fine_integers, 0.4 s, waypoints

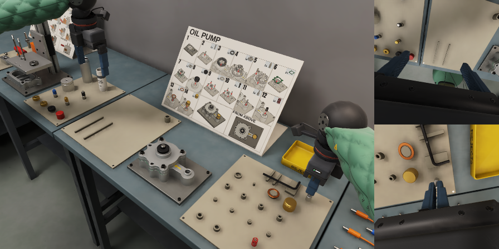R 823 -329 833, 0 0 -100, 100 0 0, 5. L 699 360 982, -1 0 -100, 0 -100 0, 110. Base. Camera 251 -380 1388, 62 50 -61, 64 -77 3
82283,-32902,83308,-22225,-22168,-10,480,69881,35989,98155,-31376,-37,95,10985,0,0,0

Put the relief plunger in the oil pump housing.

81845,-32042,87517,-22233,-22178,-37,528,69874,35983,98170,-31388,-37,87,10985,8,1,-2
